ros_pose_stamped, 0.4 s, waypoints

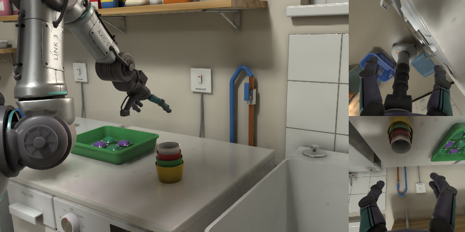R 312 -383 200, 57 -48 -67, 64 77 0, 72, tips 0 -42 96, 8 41 97, -8 41 97. L 325 -19 169, 0 0 -100, 0 -100 0, 83, tips 0 50 96, 8 -49 97, -8 -49 97. Camera -573 -296 400, 96 -15 -24, -16 -99 -4
right_pose: {position: {x: 0.3116, y: -0.3834, z: 0.1998}, orientation: {x: 0.312, y: 0.858, z: -0.138, w: 0.383}}
right_gripper: {position: 0.0720}
right_thumb: {thumb_x: 0.0000, thumb_y: -0.0423, thumb_z: 0.0962}
right_index: {index_x: 0.0076, index_y: 0.0411, index_z: 0.0969}
right_middle: {middle_x: -0.0076, middle_y: 0.0408, middle_z: 0.0971}
left_pose: {position: {x: 0.3251, y: -0.0188, z: 0.1695}, orientation: {x: 1.000, y: 0.000, z: 0.000, w: 0.000}}
left_gripper: {position: 0.0832}
left_thumb: {thumb_x: 0.0000, thumb_y: 0.0500, thumb_z: 0.0960}
left_index: {index_x: 0.0076, index_y: -0.0493, index_z: 0.0967}
left_middle: {middle_x: -0.0076, middle_y: -0.0493, middle_z: 0.0967}

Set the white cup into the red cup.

finished: true
